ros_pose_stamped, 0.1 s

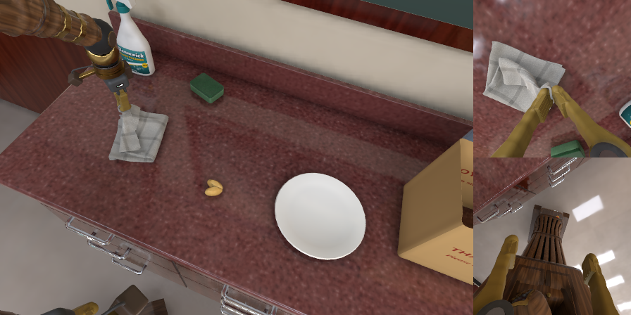R 299 19 1143, 0 -1 -100, 0 -100 1, 100. L 407 592 959, 0 0 -100, -22 97 0, 1. Camera 443 -20 1574, 25 47 -85, 92 -39 6
right_pose: {position: {x: 0.2986, y: 0.0188, z: 1.1433}, orientation: {x: 1.000, y: 0.000, z: 0.000, w: 0.003}}
right_gripper: {position: 0.1000}
left_pose: {position: {x: 0.4074, y: 0.5922, z: 0.9595}, orientation: {x: 0.113, y: -0.994, z: -0.001, w: 0.002}}
left_gripper: {position: 0.0012}

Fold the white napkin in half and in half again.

right_pose: {position: {x: 0.2987, y: 0.0186, z: 1.1432}, orientation: {x: 1.000, y: 0.000, z: 0.001, w: 0.003}}
left_pose: {position: {x: 0.4070, y: 0.5924, z: 0.9598}, orientation: {x: -0.157, y: -0.988, z: -0.001, w: 0.002}}
left_gripper: {position: 0.0000}
